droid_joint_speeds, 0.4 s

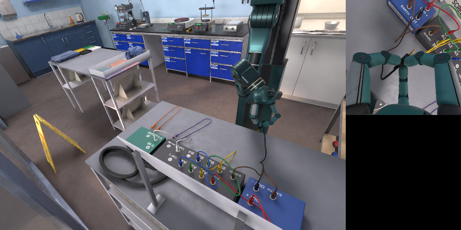R joints -3 12 132 58 -110 100, 456 143 1009, 49 27 -83, 35 -93 -10, 10, tips 0 -14 136, 9 5 134, -13 7 137. Torso joints 694. Base. Camera 1043 224 1503, -59 -54 -60, -59 79 -12

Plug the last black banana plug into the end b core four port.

[0.36, 0.10, -0.03, 0.08, 0.01, 0.49, 0.96, 0.000, 0.000, 0.000, 0.000, 0.000, 0.000, 0.000, -0.002, 0.000, 0.000, 0.000, 0.000, 0.000]
